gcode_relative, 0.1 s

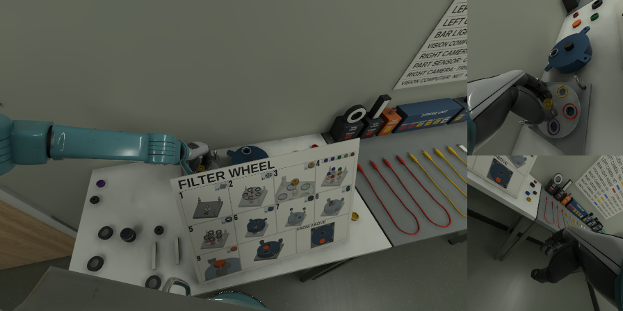R 142 -466 86, 0 0 -100, 100 0 0, 44, tips 15 17 124, 24 76 126, 7 77 125. L 485 187 49, -1 1 -100, -95 31 2, 23, tips 17 -27 124, 25 -65 125, 7 -67 126. Base. Head 10 52. Camera 122 14 616, 60 11 -79, 18 -98 0

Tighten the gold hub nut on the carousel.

T1 G91 G1 X0.0 Y0.0 Z0.0 A0.0 B0.0 C0.0 S44.3
T2 G91 G1 X0.3 Y0.0 Z0.1 A-0.2 B0.0 C12.7 S26.9
T2 M100 (thumb) 0.0 -1.7 0.0
